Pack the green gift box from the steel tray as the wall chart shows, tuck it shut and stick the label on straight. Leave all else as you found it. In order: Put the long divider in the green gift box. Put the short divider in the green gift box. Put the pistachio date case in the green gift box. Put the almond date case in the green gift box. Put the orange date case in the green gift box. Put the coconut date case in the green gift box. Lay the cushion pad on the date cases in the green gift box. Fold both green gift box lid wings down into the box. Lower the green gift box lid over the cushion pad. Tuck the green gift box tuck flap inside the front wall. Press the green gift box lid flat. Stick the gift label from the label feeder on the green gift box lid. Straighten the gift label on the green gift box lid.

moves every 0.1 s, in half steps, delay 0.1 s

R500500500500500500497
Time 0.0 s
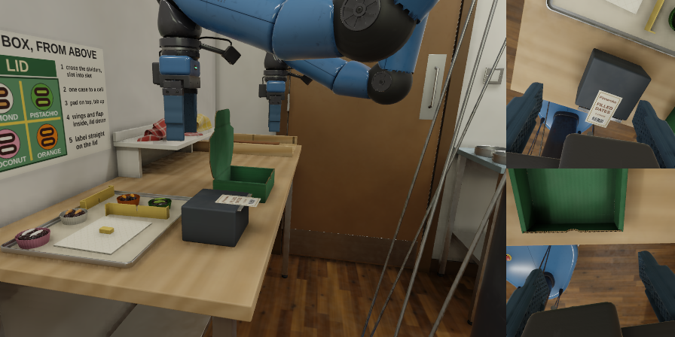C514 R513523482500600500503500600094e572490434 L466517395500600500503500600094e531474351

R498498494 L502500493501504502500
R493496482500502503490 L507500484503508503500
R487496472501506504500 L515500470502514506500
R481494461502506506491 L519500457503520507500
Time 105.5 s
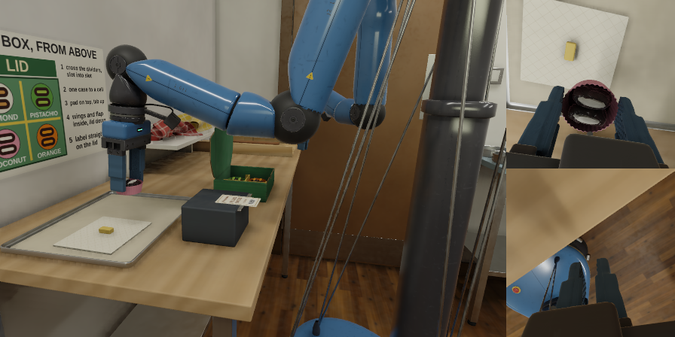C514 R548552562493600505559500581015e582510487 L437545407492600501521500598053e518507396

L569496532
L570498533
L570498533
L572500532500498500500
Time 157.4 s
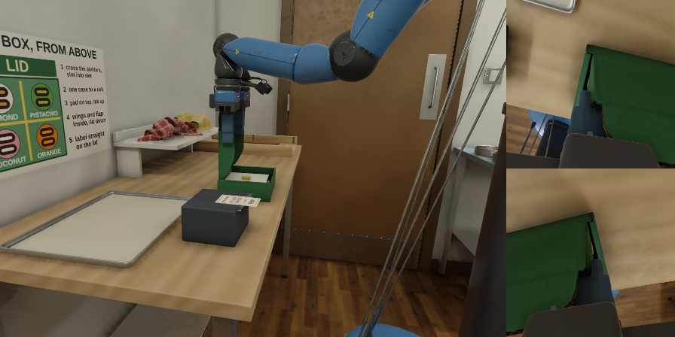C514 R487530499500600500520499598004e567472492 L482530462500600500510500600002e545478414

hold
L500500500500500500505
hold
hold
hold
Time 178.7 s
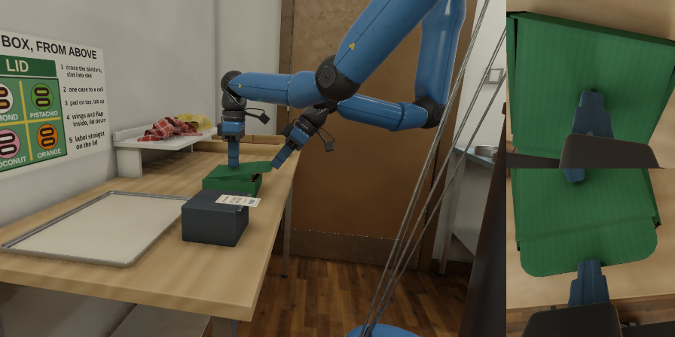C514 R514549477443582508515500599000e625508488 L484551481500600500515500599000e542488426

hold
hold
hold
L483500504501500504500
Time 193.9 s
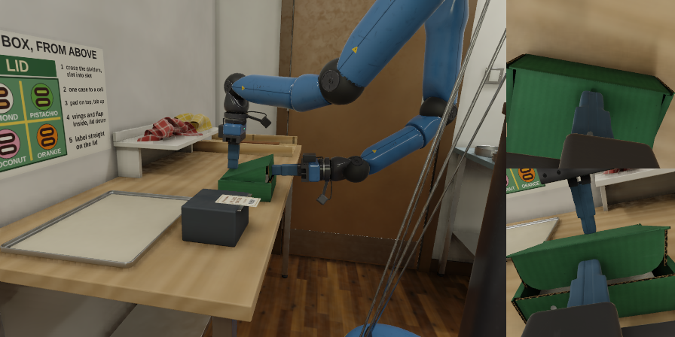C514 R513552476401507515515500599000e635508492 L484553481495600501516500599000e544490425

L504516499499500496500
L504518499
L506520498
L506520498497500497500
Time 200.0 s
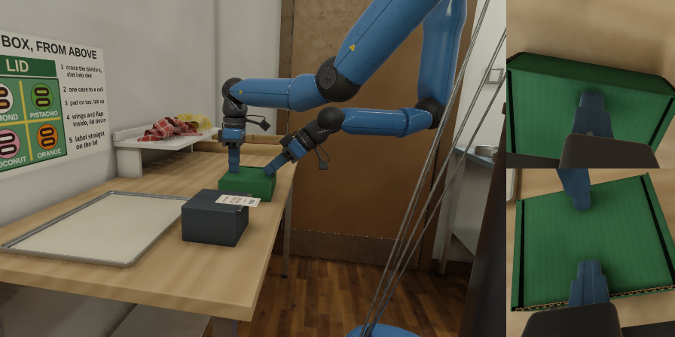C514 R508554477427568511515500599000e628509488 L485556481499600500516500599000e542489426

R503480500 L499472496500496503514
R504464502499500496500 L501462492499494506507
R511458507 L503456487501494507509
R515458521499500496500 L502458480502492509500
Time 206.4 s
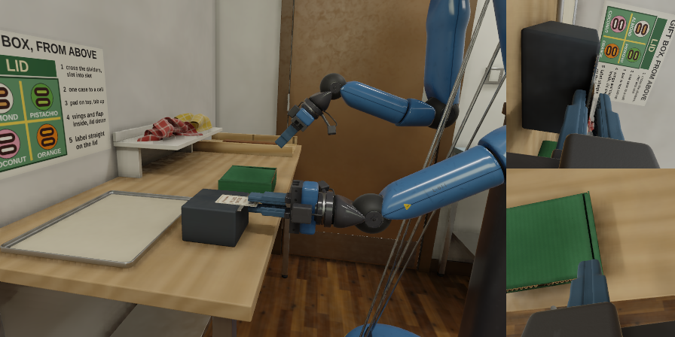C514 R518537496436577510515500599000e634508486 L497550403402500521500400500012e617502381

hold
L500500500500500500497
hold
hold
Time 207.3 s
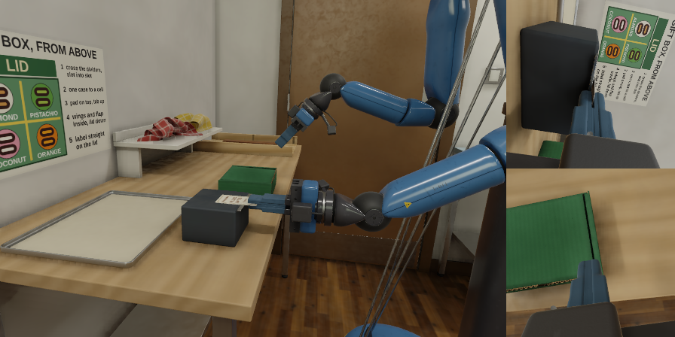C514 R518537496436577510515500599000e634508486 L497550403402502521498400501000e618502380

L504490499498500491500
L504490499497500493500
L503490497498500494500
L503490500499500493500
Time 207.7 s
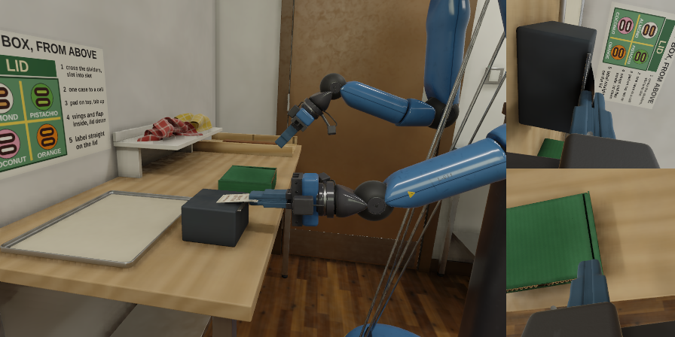C514 R518537496436577510515500599000e633508486 L497548403402508521493400502000e621501380

L503492500499500493500
L502490499499500496500
L502490499499500496500
L504490499
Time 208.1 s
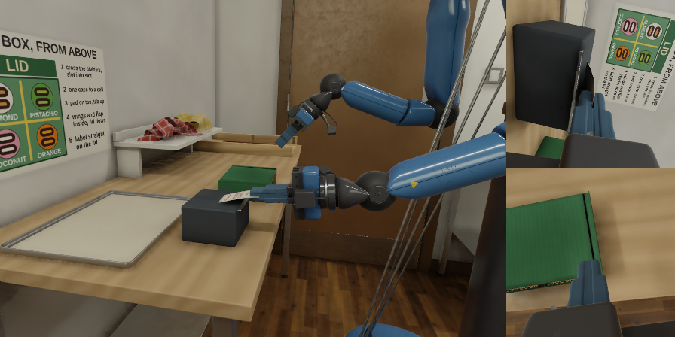C514 R518537496436577510515500599000e634508486 L498546403403512520488401503000e623500380

L504490499499500498500
L503490500
L502488499
L502488499
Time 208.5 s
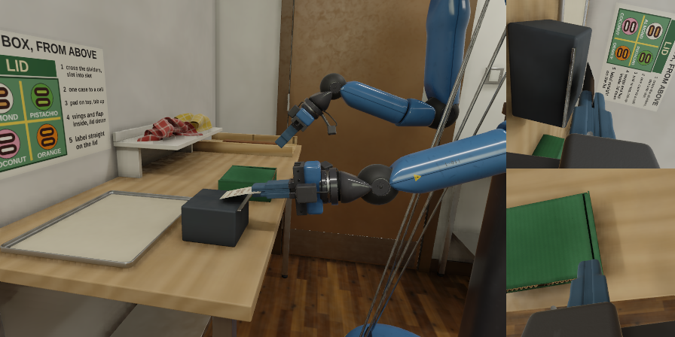C514 R518537496436577510515500599000e634508486 L498544403403514520487401504000e625499379

L503488500
L503488500
L502490499
L500492500
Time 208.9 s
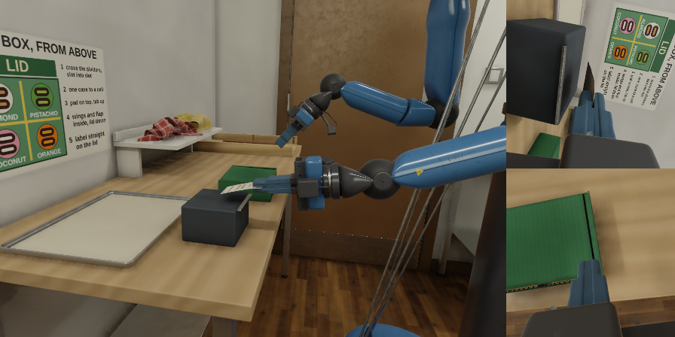C514 R518537496436577510515500599000e634508486 L499541403403514520487401504000e627498379

hold
hold
R493498501499500496500 L499498508
R483498501498500491500 L501500517501500502500
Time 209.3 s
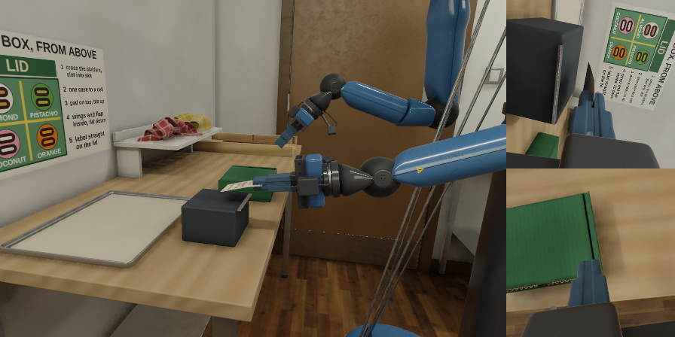C514 R518537496437577510515500599000e634508486 L499541403403514520487401504000e627498379

R476500499498500488500 L500502523
R475500497499500486500 L500502523500500503500
R473500496497500484500 L501500527501500504500
R465500495496500483500 L502502537501498504500
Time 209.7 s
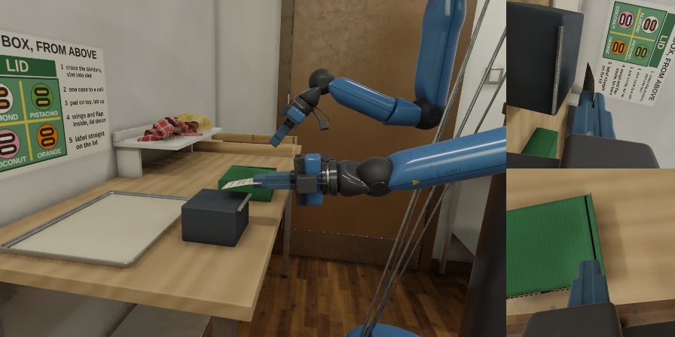C514 R513537496444583509515500599000e624509487 L499541408403512521489401503000e624498373

R460500491495500478500 L502504547
R458502490496500475500 L501504553500498503500
R461502490498500476500 L501506556
R464504488498500476500 L502506557
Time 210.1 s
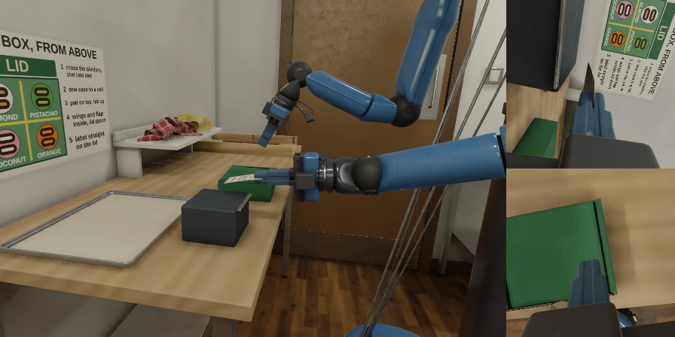C514 R504537494459591506515500599000e607508488 L500541419402509520491400503000e615501364

R466504484496500475500 L504504559
R468506480494500477500 L502502560502498499500
R470508478497498477500 L501502558500498497500
R473512473497498477500 L501502558
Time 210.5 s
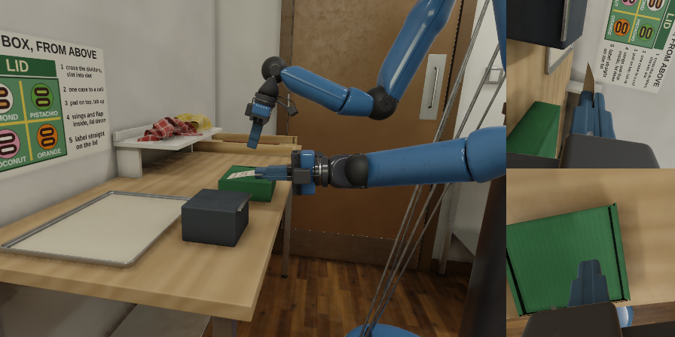C514 R496539490477597504515500599000e589503487 L500542432402509518491400502000e603504362

R474514467496500475500 L501504558499498496500
R476514468495500478500 L500504557499498496500
R482512471498500481500 L500502557499500496500
R487510477499500486500 L501502558499500496500
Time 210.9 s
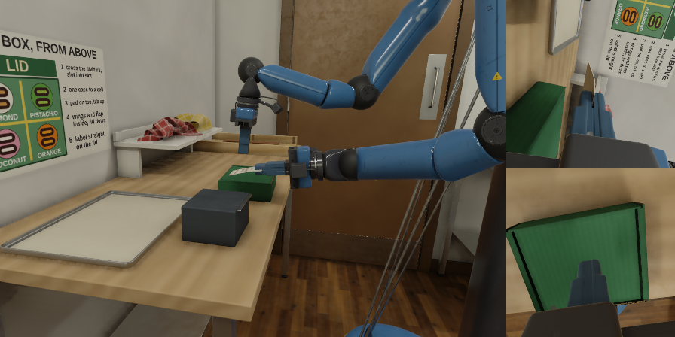C514 R491542483494600501515500599000e575496486 L500543445402512517488401503000e594507368

R491506482498500491500 L501504558499498496500
L502506560499498496500
L502506560501498494500
L504508559499500493500
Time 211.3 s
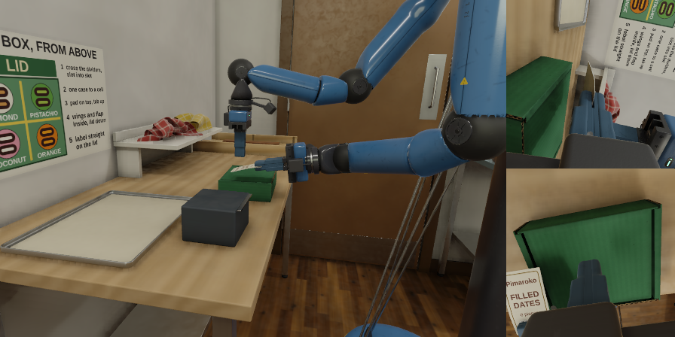C514 R489543480500600500515500599000e569492484 L500545458402515516485401503000e587509378

L502510557499500493500
L503510554499498493500
L503508549498498494500
L503510542498500494500
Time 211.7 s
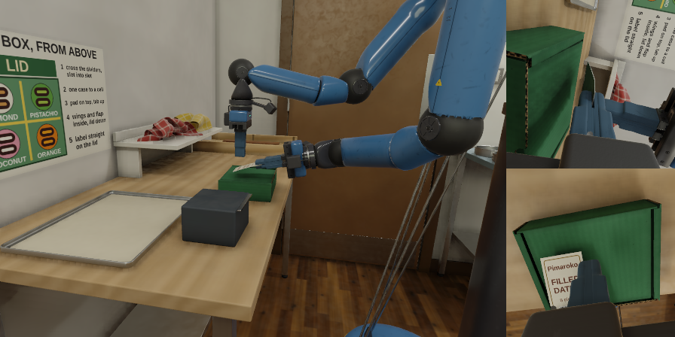C514 R489543480500600500515500599000e569492484 L501547470403520514480402504000e583509389

L502510534499500493500
L503506526
L502502519500500497500
L502502509
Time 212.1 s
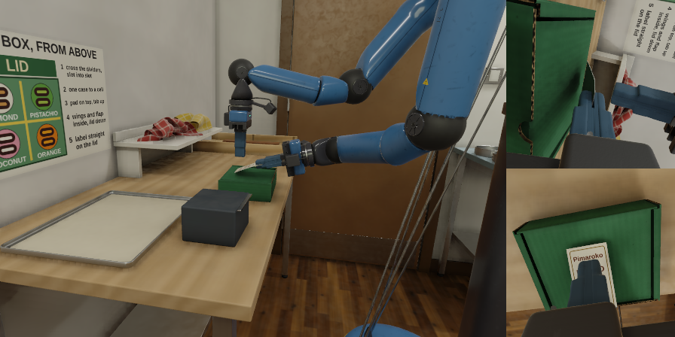C514 R489543480500600500515500599000e569492484 L501548477404524514477403504000e580508397

hold
L500500500
hold
R500502500 L500500500
R500508500 L500504500
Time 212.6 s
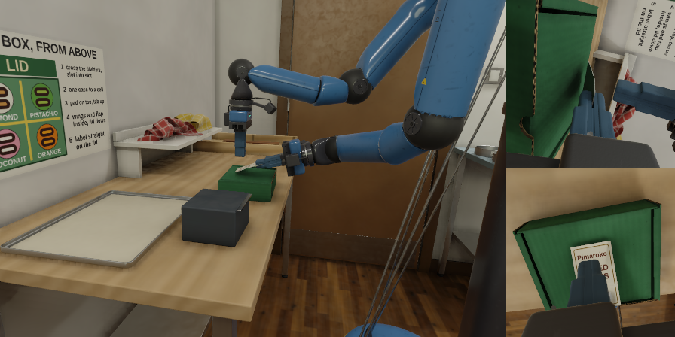C514 R489544480500600500515500599000e569492484 L501549478404524514476403504000e580508398

R501514502 L500506500
R501520502 L499508498
R500524500 L500512497
R500526500 L502512499
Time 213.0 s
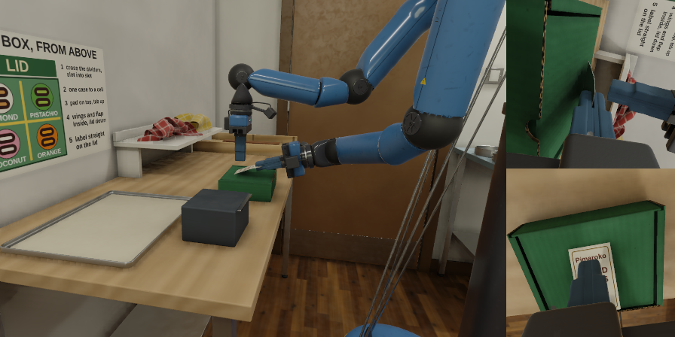C514 R489547480500600500515500599000e569492484 L501550478404524514476403504000e580508398

R500524500 L503510500
R500522500 L503510500
R500518500 L501508502
R500514500 L500506500
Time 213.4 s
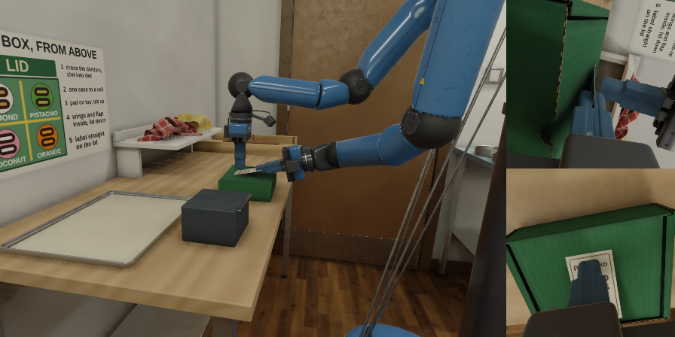C514 R489553480500600500515500599000e569492484 L501553478404524514476403504000e580508399

R500508500
R502504499
hold
R500500500
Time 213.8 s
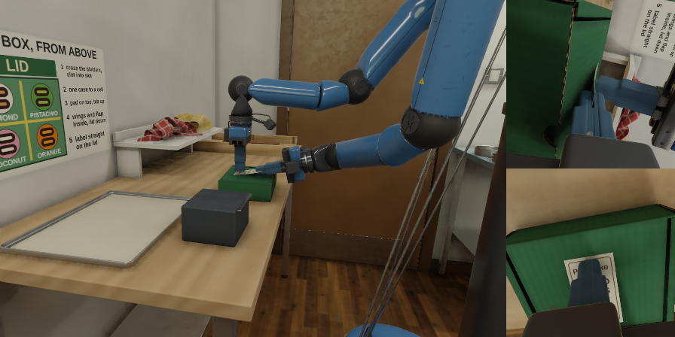C514 R489555480500600500515500599000e569492484 L501554478404524514476403504000e580508399

hold
hold
R500502500
R500504500
R502506499
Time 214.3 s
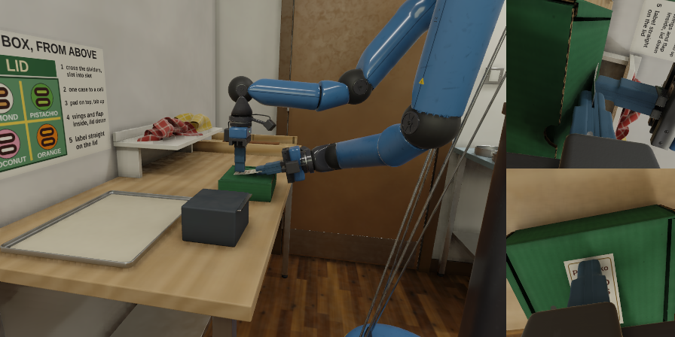C514 R489555480500600500515500599000e569492484 L501554478404524514476403504000e580508399

R502506499
R500506500
R500506500
hold
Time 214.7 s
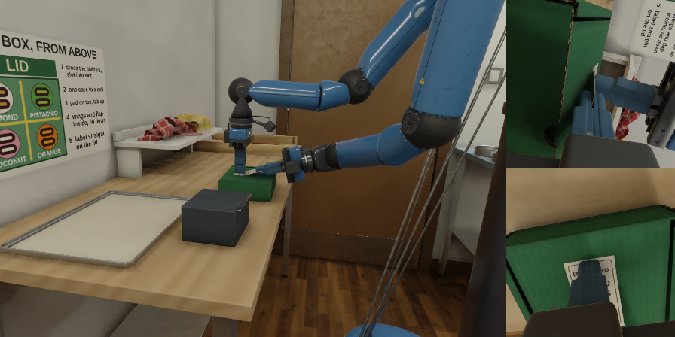C514 R489556480500600500515500599000e569492484 L501553478404524514476403504000e580508399

hold
R500506500
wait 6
L501500502500500500508
hold
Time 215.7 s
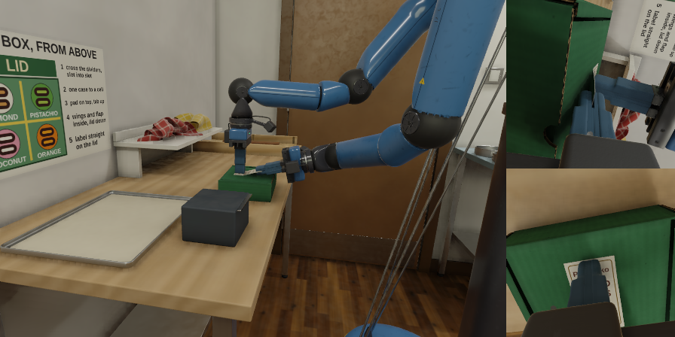C514 R489556480499600500515500599000e569492484 L501553478404524514476403504000e580508399

hold
R500506500499500498500
hold
L503500500
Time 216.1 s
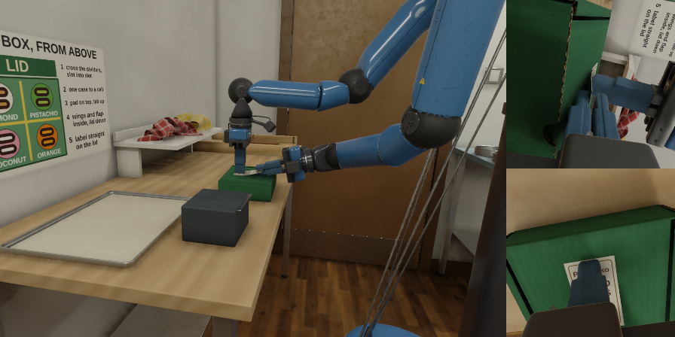C514 R489556480500600500515500599000e569492484 L502553478404524514476403504006e580508400

L506498498
L510496497
L516496497
L519496498
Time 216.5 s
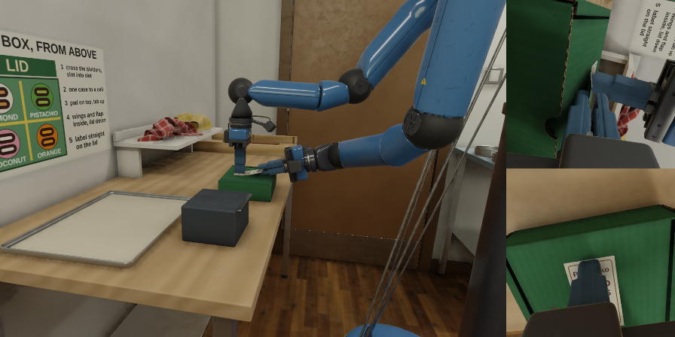C514 R489556480500600500515500599000e569492484 L504553478404524514476403504007e580508398

L520494496
L522494495
L523494494499500498503
L520490486499504496500
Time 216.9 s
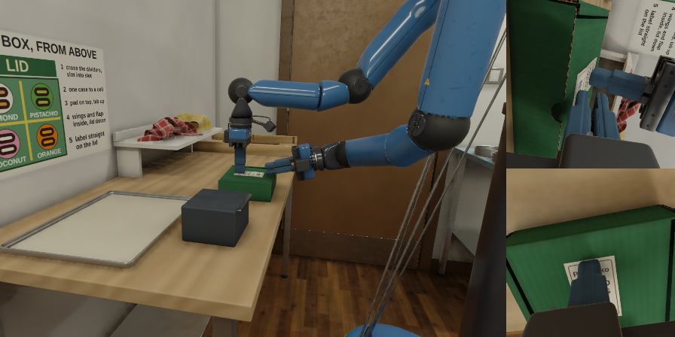C514 R489556480500600500515500599000e569492484 L509551477404524514476403504007e581509396

L514486473499508493511
L508484455498514491500
L501482440498516491519
L498482424498518494500
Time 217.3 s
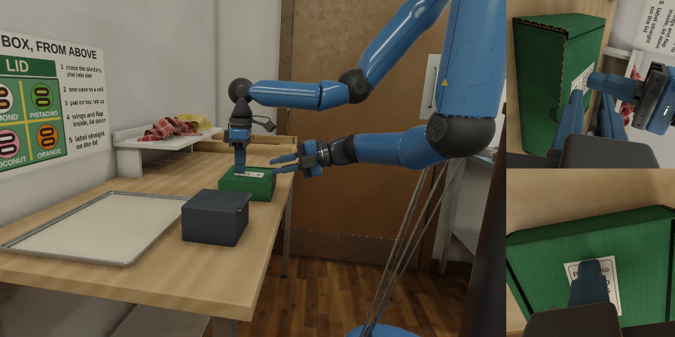C514 R489556480500600500515500599000e569492484 L512548469407530521471405507024e584509385

L498484414499518496506
L497488413499516496500
L494490420499514498503
L493492434500510500500
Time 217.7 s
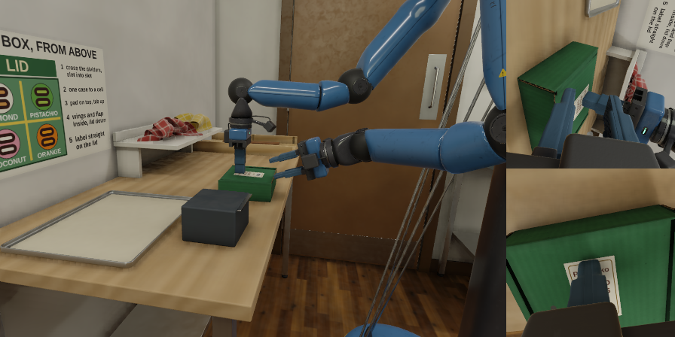C514 R489556480500600500515500599000e569492484 L511545451412534533468406512035e593505363

L495496450500508500500
L499498467
L499500480
R500508500
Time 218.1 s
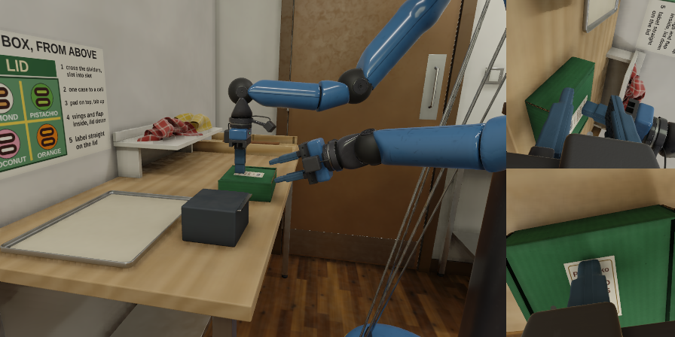C514 R489556480500600500515500599000e569492484 L511544441414534537469406514035e604501356

hold
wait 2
R500506500
L497500500
L496500501
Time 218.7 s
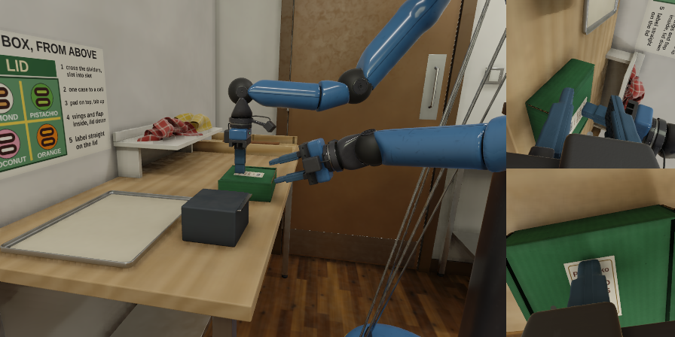C514 R489556480500600500515500599000e569492484 L511544440414534537469406514035e605501355

hold
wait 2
R500500500
R503494500
R510490500
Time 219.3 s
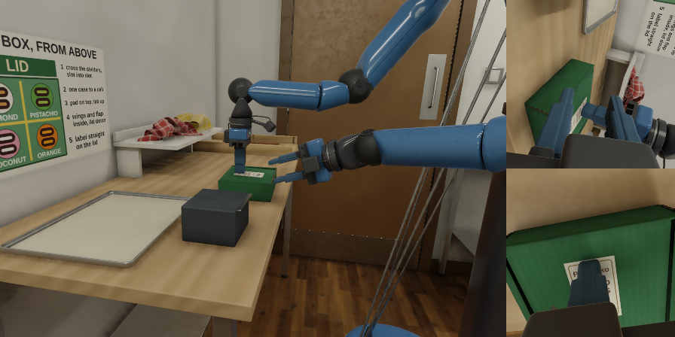C514 R489556480500600500515500599000e569492484 L511544440414534537469406514035e605501356

R519490498501500502500
R527494496
R532500495501500502500
R525504496500500503500
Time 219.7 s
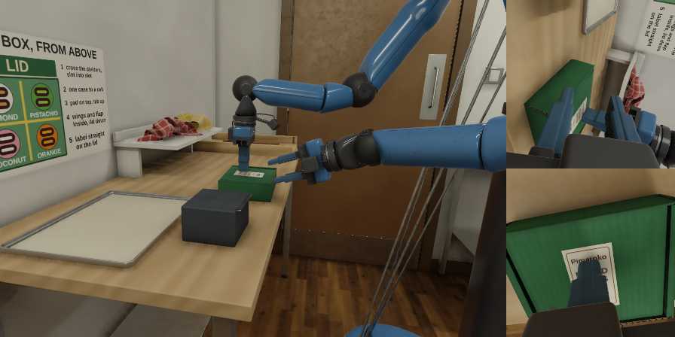C514 R493554480499600500515500599000e573495484 L510544440414534537469406514035e605501356

R519508498
R509510498
R502510499
R500508500
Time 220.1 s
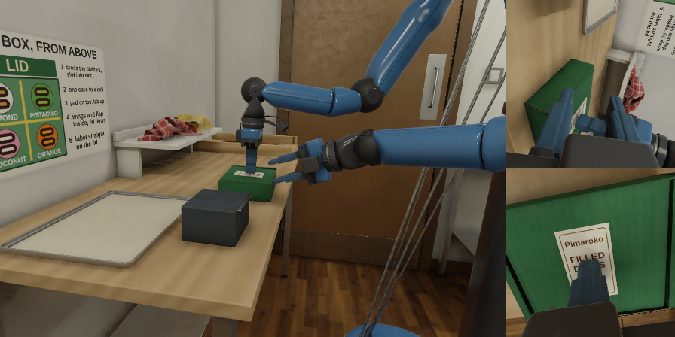C514 R497556479498600500515500599000e578498484 L511544440414534537469406514035e605501356

R500506500
hold
hold
hold
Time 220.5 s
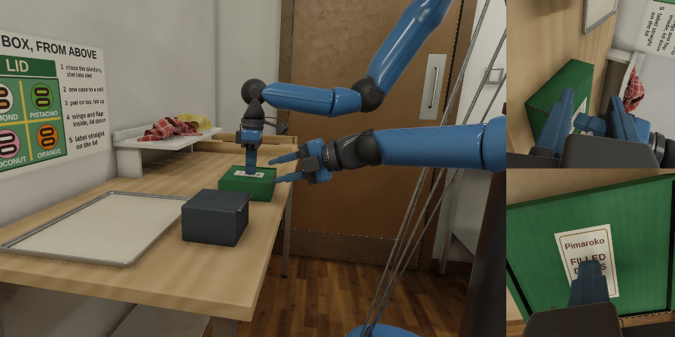C514 R497556479498600500515500599000e578497484 L511544440414534537469406514035e605501356

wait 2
R500500500
R503494500
R509488498
R516488497
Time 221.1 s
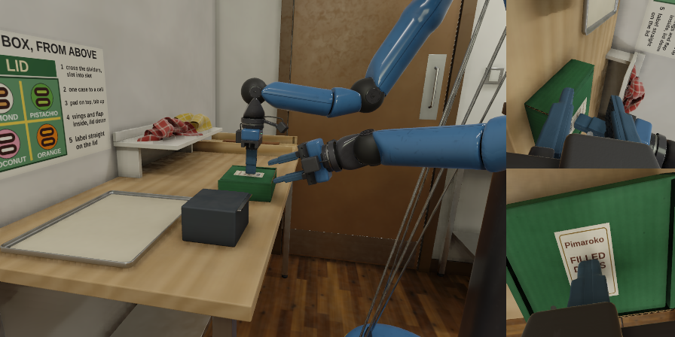C514 R497555479498600500515500599000e578498484 L510544440414534537469406514035e605501356

R523494497
R525500496
R522506498
R514508499
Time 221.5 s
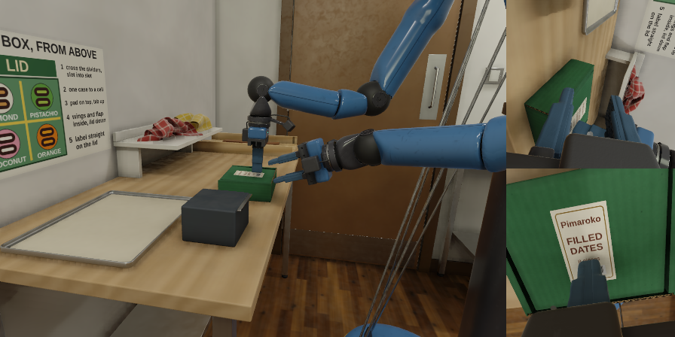C514 R502555478498600500515500599000e582500484 L511544440414534537469406514035e605501356

R509510498
R503510497
R500508500
R500506500
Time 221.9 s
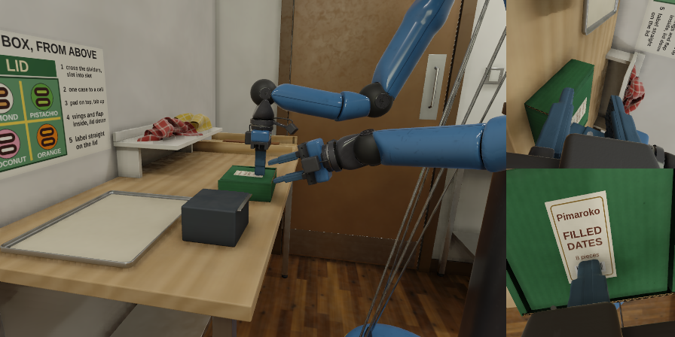C514 R504556478498600500515500599000e585501484 L510544440414534537469406514035e605501356

hold
hold
hold
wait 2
R501492502500500500500 L500496500499502498503
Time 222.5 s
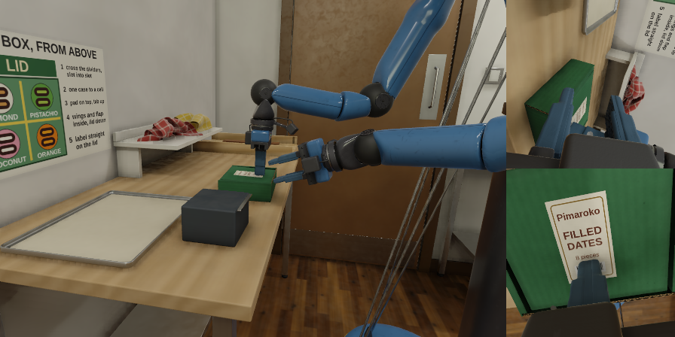C514 R504556478498600500515500599000e585501484 L511544440414534537469406514035e605501356

R501474502501500502507 L502490499499502498509
R501454502501500504500 L503484497497502497500
R505442503502500509517 L503482497498502494516
R516442510502500512500 L503480497498502494500
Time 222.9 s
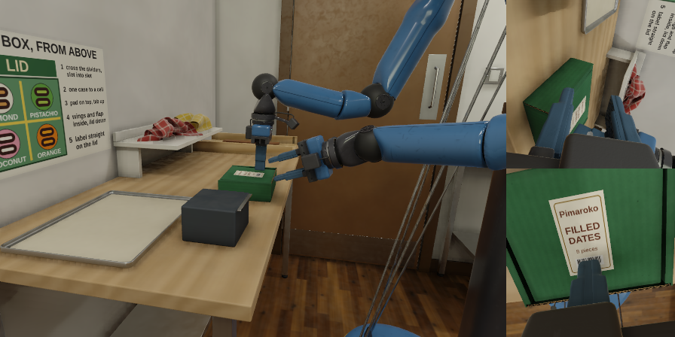C514 R504551478496600501515500599000e586501484 L511542440415536538467407516035e606501355

R525448518501500514537 L503478497496504495507
R537452530504500517500 L503476497496504495500
R547454536504502520527 L504476499498504494507
R551456538502500522500 L504476499497502493500
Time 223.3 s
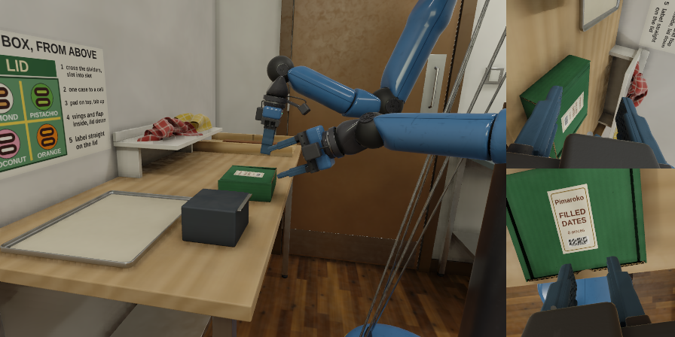C514 R509539482485599503515500599037e595505485 L511537439417541539464409518057e609500354

R553458537504500520515 L505476496497502493507
R553462534504500520500 L503476497498504494500
R551464531504500520510 L503478497498504494506
R548466528504500520500 L503478497496504495500
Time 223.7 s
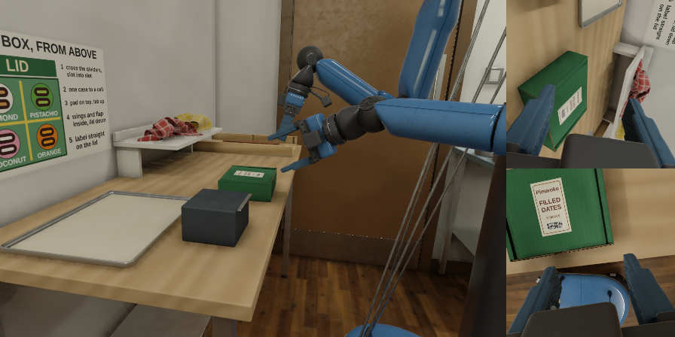C514 R521529490469595504515500599066e611508487 L512532439421546540459411521071e611499355

R544468523504500517504 L503480497496502495503
R538476518503500513500 L502484499499502496500
R526484513503502510500 L500488500500502497500
R513492507 L500494500
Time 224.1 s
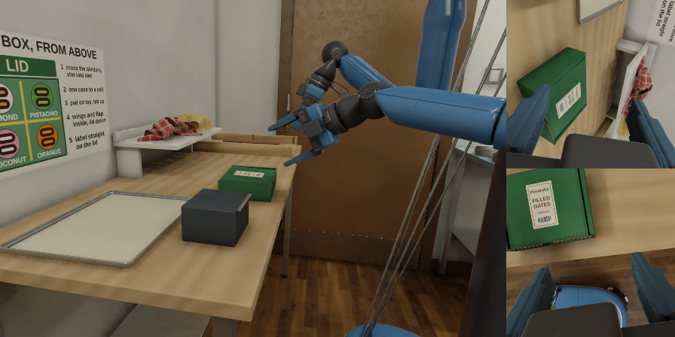C514 R531523495456590506515500599080e626509487 L513528438423550541457413524080e612499355

hold
R500500500500500500500
hold
R500500500
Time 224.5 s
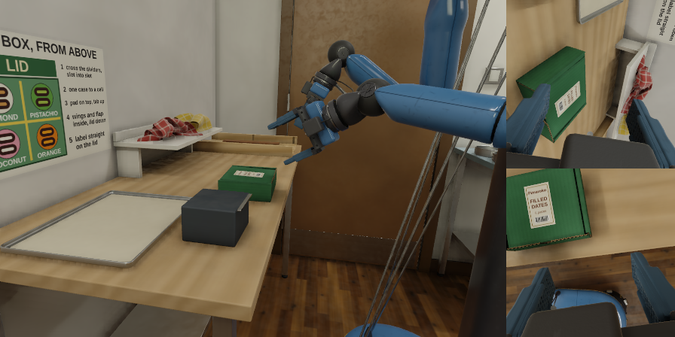C514 R533521496454588508516500599080e629509486 L513527438424550541456413524080e612499356

hold
L503498500
hold
hold
